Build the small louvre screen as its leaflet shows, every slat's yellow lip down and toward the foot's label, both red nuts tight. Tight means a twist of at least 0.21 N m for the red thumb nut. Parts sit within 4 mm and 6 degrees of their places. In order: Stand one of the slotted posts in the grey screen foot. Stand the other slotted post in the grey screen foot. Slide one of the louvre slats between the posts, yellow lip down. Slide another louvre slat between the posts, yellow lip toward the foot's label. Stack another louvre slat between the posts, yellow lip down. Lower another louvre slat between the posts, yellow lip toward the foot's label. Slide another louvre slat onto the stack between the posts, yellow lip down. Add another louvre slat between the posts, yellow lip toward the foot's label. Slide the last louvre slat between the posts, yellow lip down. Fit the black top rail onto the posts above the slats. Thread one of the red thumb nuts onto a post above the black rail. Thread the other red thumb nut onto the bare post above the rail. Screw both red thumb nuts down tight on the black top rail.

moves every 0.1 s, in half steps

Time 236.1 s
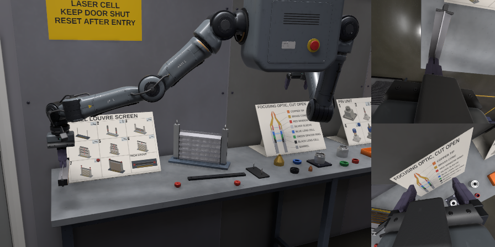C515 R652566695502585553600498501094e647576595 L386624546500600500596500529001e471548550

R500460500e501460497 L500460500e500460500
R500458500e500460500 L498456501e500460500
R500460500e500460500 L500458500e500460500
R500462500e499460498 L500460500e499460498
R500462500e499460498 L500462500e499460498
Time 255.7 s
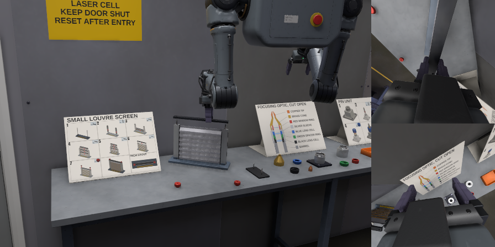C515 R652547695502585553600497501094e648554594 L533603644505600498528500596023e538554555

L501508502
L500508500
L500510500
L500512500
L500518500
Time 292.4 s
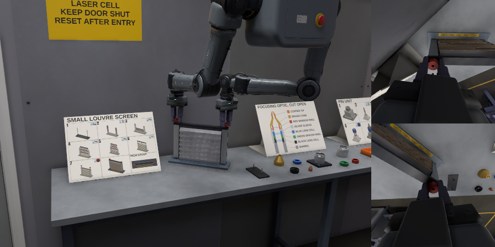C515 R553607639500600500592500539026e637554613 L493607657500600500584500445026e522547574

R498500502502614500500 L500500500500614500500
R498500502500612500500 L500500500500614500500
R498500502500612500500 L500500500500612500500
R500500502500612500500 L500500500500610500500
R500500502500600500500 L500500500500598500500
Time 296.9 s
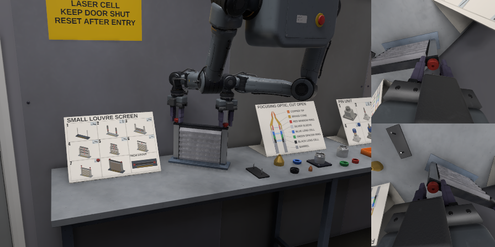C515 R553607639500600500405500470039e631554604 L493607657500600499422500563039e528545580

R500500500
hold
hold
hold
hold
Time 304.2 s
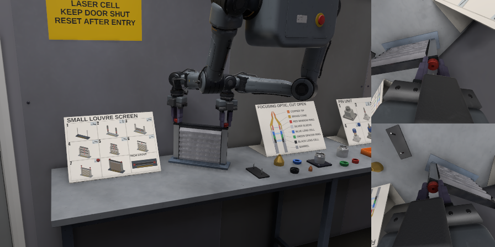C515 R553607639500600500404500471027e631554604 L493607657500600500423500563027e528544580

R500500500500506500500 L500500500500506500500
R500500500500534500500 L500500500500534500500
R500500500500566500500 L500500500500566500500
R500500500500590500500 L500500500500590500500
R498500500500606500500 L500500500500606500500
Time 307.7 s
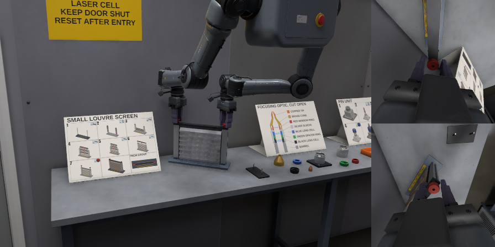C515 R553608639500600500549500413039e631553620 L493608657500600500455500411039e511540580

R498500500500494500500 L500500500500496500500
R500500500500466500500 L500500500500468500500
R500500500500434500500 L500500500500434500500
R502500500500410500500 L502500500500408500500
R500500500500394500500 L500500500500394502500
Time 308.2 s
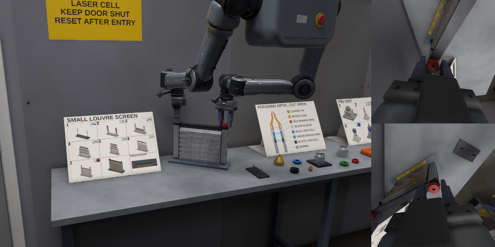C515 R553608639500600500587500451039e633553617 L493608657500600500508500400039e516543578

R500500500500388500500 L500500500500388502500
R500500500500388500500 L500502500500388500500
R500500500500388500500 L500500500500388500500
R500500500500388502500 L500500500500388500500
R498500500500388502500 L500500500500388502500
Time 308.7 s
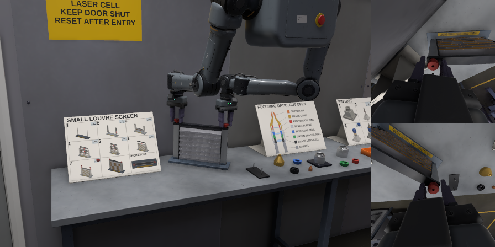C515 R553608639500600500585500553039e637554612 L493608657501600500592499460039e523546574

R500500500500388500500 L500500500498388502500
R500500500500388500500 L500500500500388500500
R500500500500388500500 L500500500500388500500
R500500498500386500500 L500500500500388500500
R498498500500386500500 L500500502500388502500
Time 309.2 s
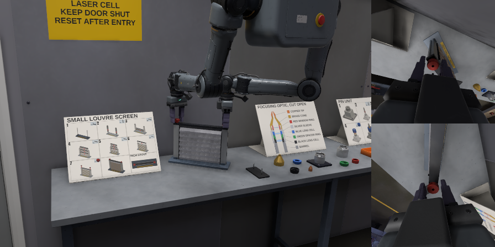C515 R553607639500600500492500600039e638555608 L493608657501600500579499562039e526547573

R500500500500388500500 L500500500500388502500
R502502500500388500500 L500500498500388500500
R500500500500388500500 L500500500500388500500
R498498500500388500500 L500500502498388500500
R500500500500388500500 L498500500498388500500
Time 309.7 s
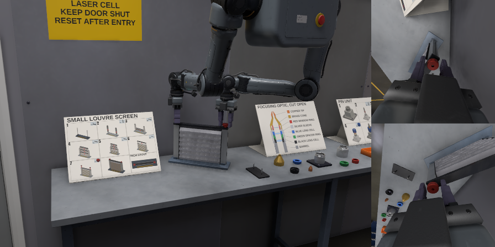C515 R553607639500600500409500541039e635554605 L493608657501600500483500599039e527547575

R500500500500390500500 L500500500500390502500
R500500500500402500500 L500500500500402502500
R500500502500420500500 L500500500500420500500
R500500500500454500500 L498498500500454500500
R500500500 L500500500
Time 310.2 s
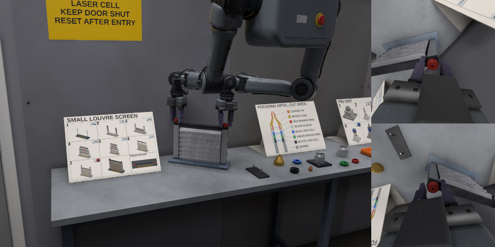C515 R553607639500600500404500473039e631554604 L493608657500600500424500565039e528545580

hold
hold
R500500500500500500475 L500500500500500500474
hold
hold
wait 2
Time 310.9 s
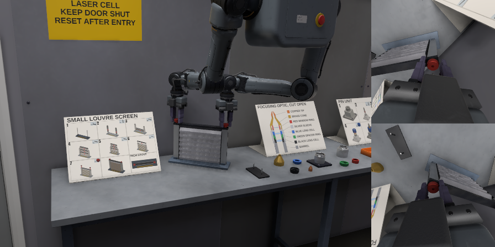C515 R553608639500600500404500472030e631554604 L493608657500600500423500564038e528545580

hold
hold
hold
R500500500500506500500 L500500500500506500500
R500500500500534500500 L500500500500534500500
R500500500500566500500 L500500500500566500500
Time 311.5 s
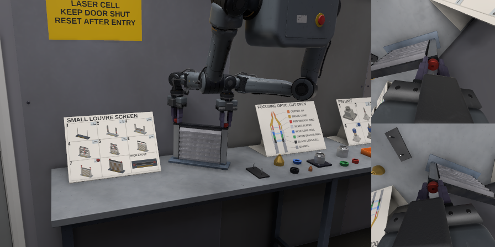C515 R553608639500600500401500483026e632554604 L493608657500600500431500572026e528545579

R500500500500592500500 L500500500500592500500
R498500500500606500500 L500500500500606500500
R498500500500610500500 L500500500500612500500
R498500500500612500500 L500500500500612500500
R498500500500614500500 L500500500500612500500
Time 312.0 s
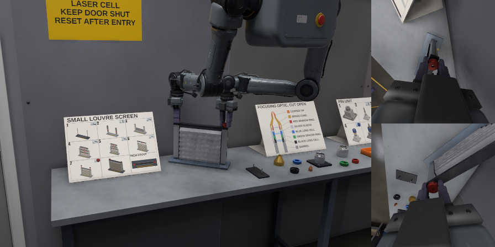C515 R553608639500600500431500572026e636554606 L493608657500600500521500598026e527547574

R498500500500614502500 L500498500500614500500
R498500500500612502500 L500498500500614500500
R496500502500612500500 L500498500500612500500
R496500502500612500500 L500498500500612500500
R496500502500612502500 L500498500500612500500
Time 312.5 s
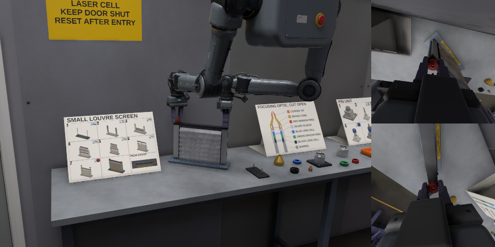C515 R553608639501600500531500595026e638555609 L493608657500600500596500527026e525547573

R496500502500614502500 L500498500500612500500
R498500502500614500500 L500498500500612500500
R498500504502612500500 L500498500500612500500
R498500504502614500500e487498524 L500498500500614500500
R498500504500614500500 L500498500500612500500
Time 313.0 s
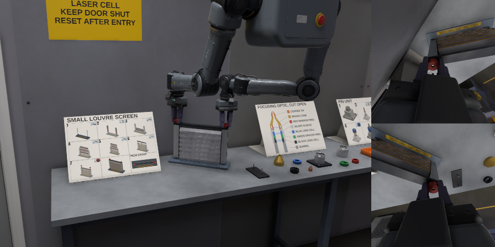C515 R553608638500600500598500518026e636554613 L493608657500600500569500428026e521546575

R498500504500612500500 L500498500500612500500
R498500504502612500500 L500498500500612500500
R500500504502610500500 L500498500500610500500
R500500504500600500500 L500498500500598500500
R500500504500582500500 L500498500500580500500
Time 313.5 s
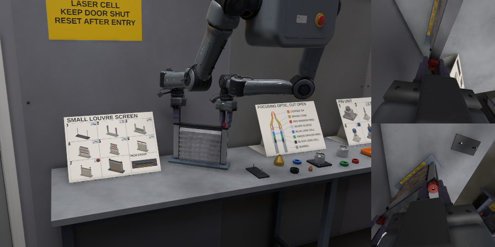C515 R553608639500600500566500425026e632553618 L493608657500600500474500403026e514542579

R500500504500546500500 L498498500500546500500
R500500502500516500500 L498498500500516500500
hold
hold
R500500502500498500513 L500498500500498500513
hold
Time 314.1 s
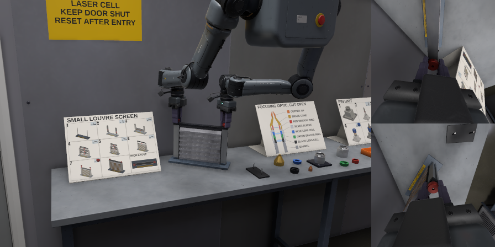C515 R552608639500600500548500412026e631553619 L493608657500600500454500411026e511540580

hold
hold
R500500500
hold
R500500500500494500500 L500500502500492500500
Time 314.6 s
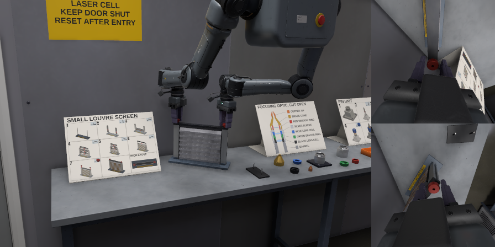C515 R553608639500600500549500413039e631553619 L493608657500600500455500411039e511540580

R500500500500468500500 L500500502500464500500
R500500500500436500500 L500500500500434500500
R502500500500410500500 L500500500500408500500
R502500500500396500500 L500500498500392500500
R500500500500392500500 L500500500500388502500
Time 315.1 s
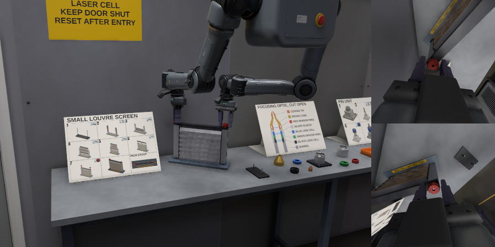C515 R553608639500600500591500459039e634554616 L493608657501600500520500402039e518544577

R500500498500392500500 L500500500498388502500
R498500500500392500500 L500500500500386500500
R500500500500390500500 L500500500500386500500
R500500500500390502500 L500500498500386502500
R500500500500392502500 L500500500500386502500
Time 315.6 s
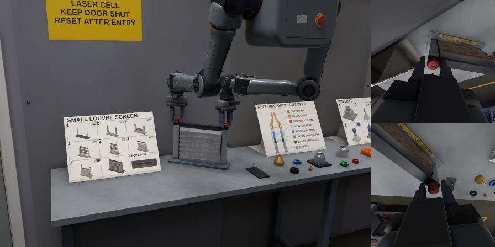C515 R553608639500600500574500567039e637554611 L493608657500600500599500483039e523547574

R500500500500392500500 L500502500500388500500
R500500500500390500500 L500500502500388500500
R500500500500390500500 L500500500500386502500
R500500500500392500500 L500500500500386502500
R500500500500392500500 L500500500500386500500
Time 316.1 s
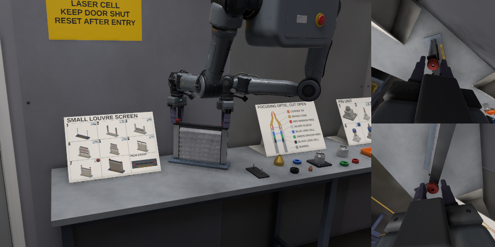C515 R553608639500600500480500598039e637555607 L493608657500600500561500579039e526548573

R500500500500392500500 L500500502500388500500
R500500500500390500500 L500500500498386500500
R498500500500390500500 L500498500498386500500
R500500500500390500500 L500500500500386502500
R500498500500394500500e490500496 L500500500500390502500
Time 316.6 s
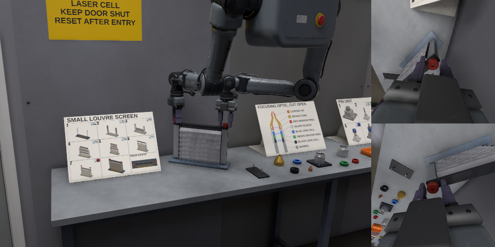C515 R553608639500600500405500531039e634554605 L493608657500600500458500591039e527546577

R500500500500406500500 L500500500500402500500
R500500500500422500500 L500500500500418500500
R500500500500454500500 L498500500498454500500
L500500500498486500500
hold
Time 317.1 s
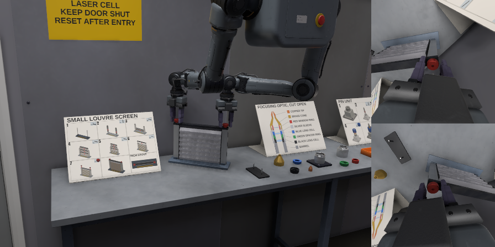C515 R553608639500600500401500484039e632554604 L493608657501600500420501560039e528544581

hold
R500500500500500500475 L500500500500500502475
hold
L500500500
hold
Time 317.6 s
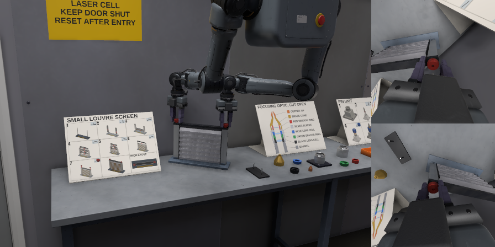C515 R553608639500600500401500485027e632554604 L493608657500600500420500560038e528544581

hold
hold
hold
hold
R500500500500506500500 L500500500500506498500
R500500500500532500500 L500500500500532498500
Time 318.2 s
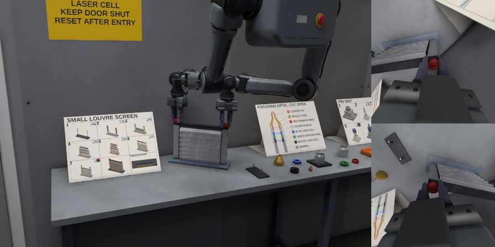C515 R553608639500600500401500489026e632554604 L493608657500600500423500564027e528544581

R500500500500560500500 L500500500500560500500
R498500500500582500500 L500500500500582500500
R498500500500596500500 L500500500500596500500
R498500500500602500500 L500500500500602500500
R498500500500604500500 L500500500500604500500
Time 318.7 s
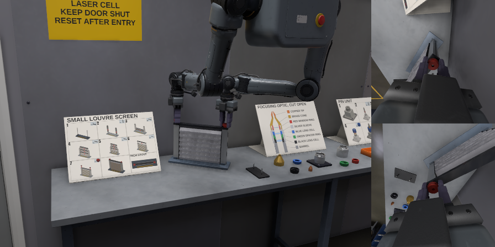C515 R553608639500600500426500567026e636555606 L493608657500600500497500600027e527547576

R498498500500604500500 L500500500500604500500
R498498500500604500500 L500500500500602500500
R498498502500604500500 L500500500500602500500
R498498502500602500500 L500500500500602500500
R498498502500602500500 L500500500500602500500
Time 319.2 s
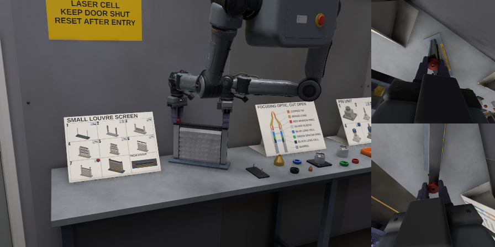C515 R553608639500600500515500599026e638555608 L493608657500600500582500558027e526548573

R498498502500604500500 L500498500500602500500
R498498502500604500500 L500498500500602500500
R498498502500602502500 L500498500500602500500
R498498502500600502500 L500498500500600500500
R500498502500598500500 L500498500498598500500
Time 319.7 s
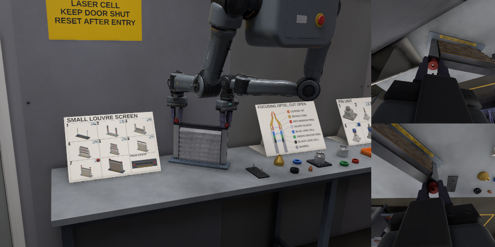C515 R553608639500600500585500552026e637555611 L493608657500600500597500475027e524547573

R500498502500596500500 L500498500498594500500
R500498502500592500500 L500498500500590500500
R500498500500586500500 L500500502500586500500
R500498500500582500500 L500500500500580500500
R498498500500576500500 L500500500500576500500
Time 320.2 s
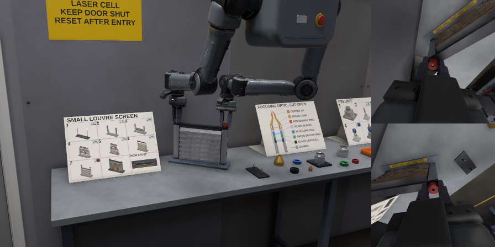C515 R553608639500600500594500465027e635554615 L493608657500600500540500409026e520545576

R498500500500574500500 L500500500500574500500
R498500500500568500500 L500500500500570500500
R498500500500562500500 L498500500500562498500
R498500500500558500500 L498500500500556498500
R498500502500552500500 L500500500500550500500
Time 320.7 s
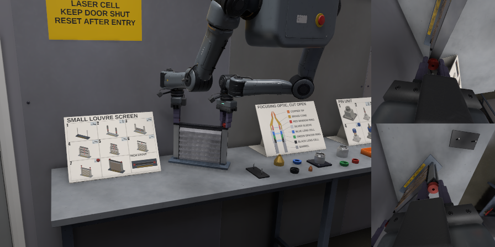C515 R553608639500600500562500421027e632553618 L493608657500600500487500401027e515543578

R498500502500532500500 L500500500500532500500
L500500500500512500500
hold
hold
R500500502502530500500 L498500500500532500500
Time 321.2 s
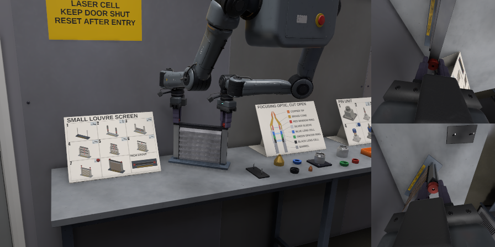C515 R553608639500600499549499413026e631553619 L493608657500600500473500404027e514542579

R500500502502556500500e496498506 L498500500500558500500
R498500502500540500500 L498500500500544500500
R498500502500516500500
hold
R500500502
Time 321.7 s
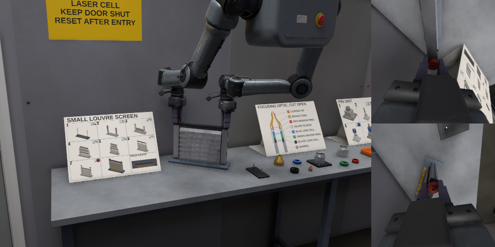C515 R553608639500600500524500403026e630553620 L493608657500600500448500415026e510540580

R500500502500506500500
R500500502500532500500e504502498
R500500502500554500500e506502496
R500500502500540500500
hold
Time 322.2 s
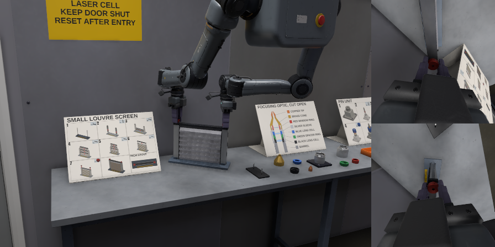C515 R553608639500600499497500400026e631553619 L493608657500600500447500415026e510540580

hold
R500500502502500500513 L500500500500500500513
hold
hold
hold
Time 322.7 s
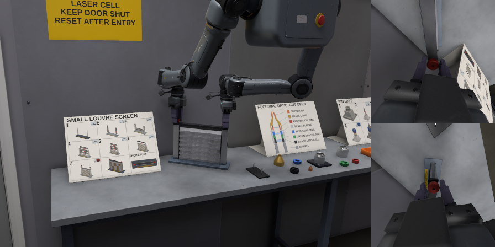C515 R553608639500600500496500400039e631553620 L493608657500600500447500415039e510540580

hold
hold
R500500500500494500500 L500498500500494500500
R500500500500464500500 L500498500500466500500
R500500500500432500500 L500500502500432500500
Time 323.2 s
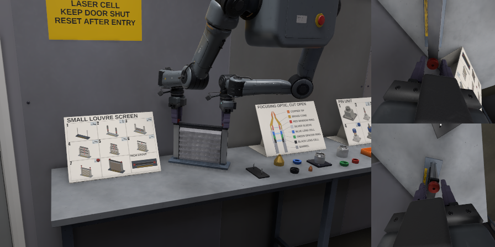C515 R552608639500600500515500401039e631553619 L493608657500600500464500407039e512541580

R502500498500410500500 L502502500500408500500
R500500500500396500500 L500500500500396500500
R500500500500392500500 L500500500500392500500
R500500500500392500500 L500500500500392500500
R500500500500402500500 L500500500500402500500
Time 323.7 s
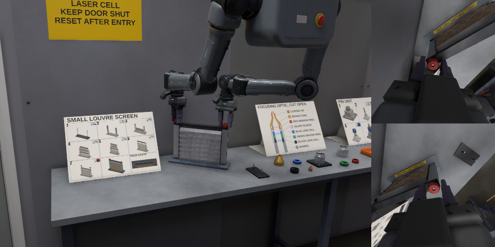C515 R553608639500600500591500458039e636554614 L493608657501600500558500418039e520545576

R500500500498418500500 L500500500500420502500
R498498500500452500500 L500500500500454502500
R500500500500484500500 L500500500500484500500
L500500500
hold
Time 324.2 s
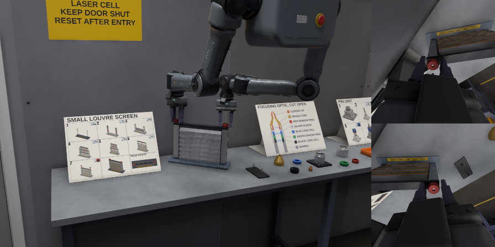C515 R553608639500600500599500487039e637554612 L493608657500600500579500439039e522546574

R500500498500502500474 L498500500500502500475
hold
R500500500 L500500500
hold
hold
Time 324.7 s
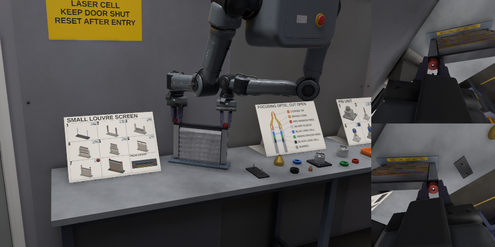C515 R553608639500600500599500486026e637554612 L493608657500600500579500439026e522546574

hold
R498500500500504500500 L500500500500504500500
R498500500500522500500 L500500500500524500500
R498500500500546502500 L500500500500546500500
R498500500500564502500 L500500500500564500500
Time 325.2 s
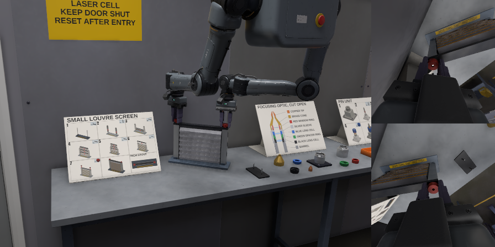C515 R553608639500600500596500471027e637554613 L493608657500600500568500426027e521546575

R498500500500574500500 L500500500500572500500
R498500502500574500500 L500500500500572500500
R500500502500570500500 L500500500500570500500
R498500500502568500500 L500500500500568500500
R498500500502566500500 L498500500500562500500
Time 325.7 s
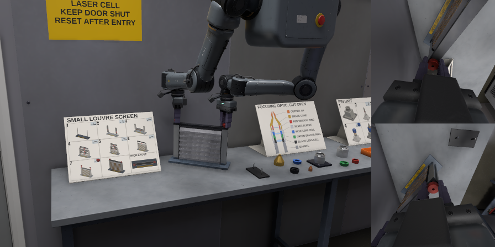C515 R553608639500600500558500419027e634554616 L493608657500600500509500400027e517543578

R500500502500558500500 L498500500500556500500
R500500502500552500500 L500500500500550500500
R498500502500548500500 L500500500500548500500
R500500502500542500500 L500500500500542500500
R500500502500526500500 L498500500500526500500
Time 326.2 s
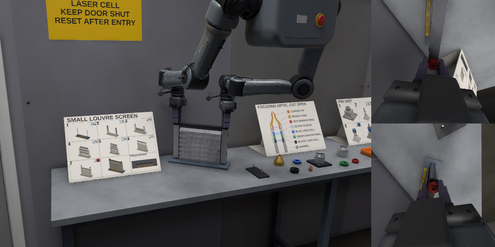C515 R553608639500600500513500401027e632553618 L493608657499600500461500408027e512541580

L500500500
hold
hold
R498500502502500500540 L500500500500500500540
R498500502500500500540 L500500500500500500540
R498500502500500500540 L500500500500500500540
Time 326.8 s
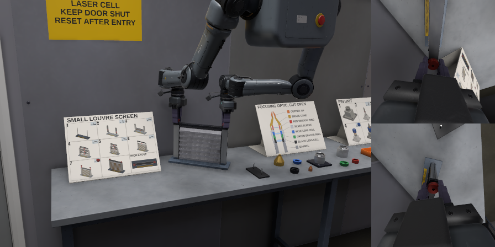C515 R553608639500600500511500401027e632553618 L493608657500600500460500409027e511541580

R498498502502500500540 L500500500500500500540
R498498502502500500540 L500500500500500500540
R500500500500500500535 L500500500500500500540
L500500500500500500540
L500498500500500500538
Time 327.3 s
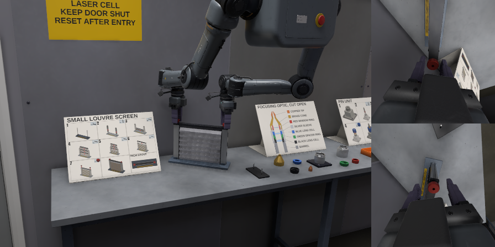C515 R553608639500600500510500401067e632553619 L493608657500600500460500409039e511541580

hold
hold
hold
hold
R500488500 L500490500
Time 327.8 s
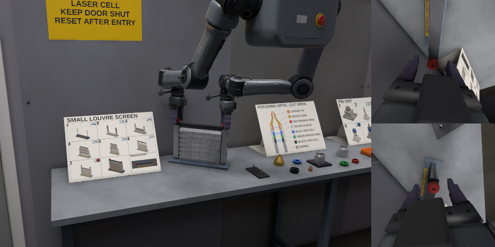C515 R553608639500600500510500401070e632553619 L493608657500600500460500409070e511541580

R500468500 L500470498500498500500e534508505
R506456506500494500500 L498458490504490500500e560522493
R518454512500482498500 L497458474510478502500e573532472
R526464515500470496500 L491468458510470506500e563536453
R530484519500464496500 L489486456510466506500e539532443
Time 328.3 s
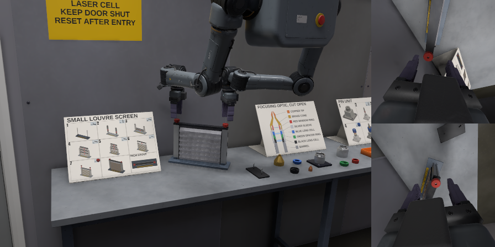C515 R556598641502600501523500403070e636551630 L492598652497600506473505404070e526547575

R529496523500462496500 L489498458510464506500
R532500521500462496500 L489502460510464504500
R531500523502462496500 L491500464508464504500
R533500523502462498500 L491500466506464504500
R531500525502462498500 L491500468506464502500
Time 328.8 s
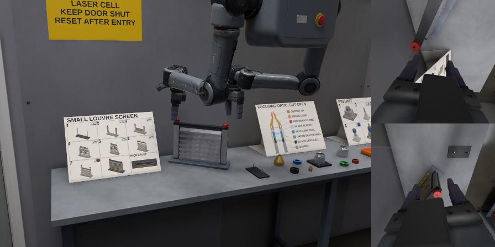C515 R564597647504600503556500417070e644551630 L489598641490599512507513401070e529552560

R531500523502462496500 L491502468506464500500
R531500525504462496500 L491500470506464500500
R531500525504462498500 L491500472504464500500
R531500523502462498500 L491500472504464498500
R529498523502462498500 L493498472504462498500
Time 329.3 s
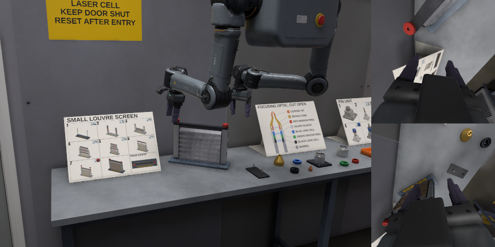C515 R573597654505600507582500443070e653551629 L486598633486598513540517410070e531554551

R531500525504462498500 L493498472504462496500
R531500525504462498500 L493500472504464496500
R531500523504462498500 L493498474504464496500
R529498523504462498500 L491498472504464496500
R529500525504462498500 L493498472504464496500
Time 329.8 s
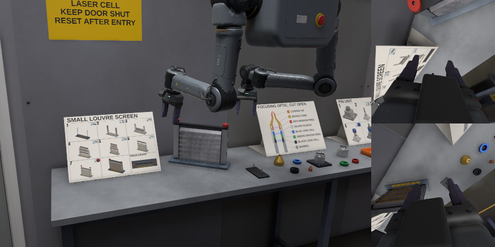C515 R581597660503599511596500473070e661551624 L484597626485598512567519428070e535555545

R529500523504462498500 L493500470504464494500
R529500523504462500500 L493498470504462494500
R531498525504462500500 L493498470504464494500
R528498521504464500500 L493498468504464494500
R524500519504466500500 L493500468506464494500
